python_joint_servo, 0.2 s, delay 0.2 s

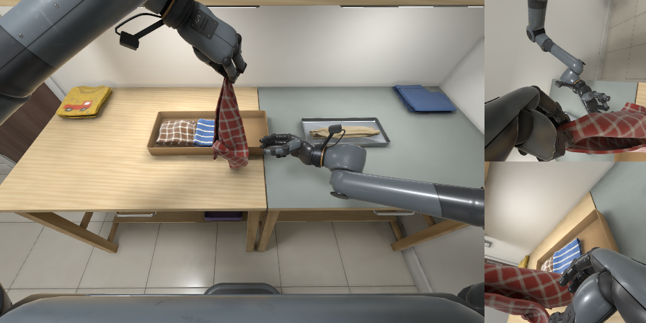R joints 35 74 -73 117 38 10 130, 513 -72 181, -9 99 -7, 89 5 -45, 40, tips 17 19 124, 26 74 125, 6 75 124, -13 40 67. L joints 67 58 -38 112 107 -72 -63, 548 32 393, 45 -20 -87, 48 88 4, 0, tips 18 -45 121, 25 -59 125, 6 -53 123, -14 -43 56. Torso joints 686. Base. Head 0 54. Camera 123 0 651, 58 0 -81, 0 -100 0
right.servo_j([0.618, 1.291, -1.281, 2.035, 0.664, 0.174, 2.267])
right.gripper.move(0.040)
right.move_thumb(0.017, 0.019, 0.124)
right.move_index(0.026, 0.074, 0.125)
right.move_middle(0.006, 0.075, 0.124)
right.move_ring(-0.013, 0.040, 0.067)
left.servo_j([1.172, 1.018, -0.672, 1.947, 1.874, -1.249, -1.101])
left.gripper.move(0.000)
left.move_thumb(0.018, -0.045, 0.121)
left.move_index(0.025, -0.059, 0.125)
left.move_middle(0.006, -0.053, 0.123)
left.move_ring(-0.014, -0.043, 0.056)
torso.move(0.686)
base.move(0.000, 0.000, 0.000)
head.move(-0.001, 0.949)

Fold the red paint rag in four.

right.servo_j([0.475, 1.235, -1.111, 2.100, 0.692, 0.011, 2.245])
right.move_index(0.026, 0.075, 0.125)
right.move_ring(-0.013, 0.040, 0.066)
left.servo_j([1.172, 1.017, -0.672, 1.946, 1.874, -1.250, -1.102])
left.move_thumb(0.021, -0.072, 0.105)
left.move_index(0.022, -0.039, 0.116)
left.move_middle(0.006, -0.040, 0.115)
left.move_ring(-0.013, -0.043, 0.056)
